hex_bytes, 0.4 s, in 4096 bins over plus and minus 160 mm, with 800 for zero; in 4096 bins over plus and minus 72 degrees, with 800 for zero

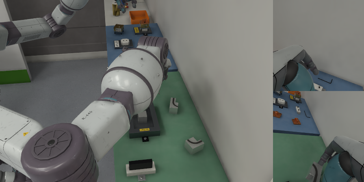R 77 606 783, -7 100 -1, 52 4 85, 33, tips 21 22 153, 22 94 154, 9 56 78. L -41 449 1224, 38 87 -30, -67 3 -74, 34, tips 21 -21 153, 21 -95 154, 8 -55 93. Camera 718, 0 63 78, 100 0 0

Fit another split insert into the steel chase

7C45B08CD7F68294CADAF800800800800800800800800800800800800800800800B68800800800800800800800800800
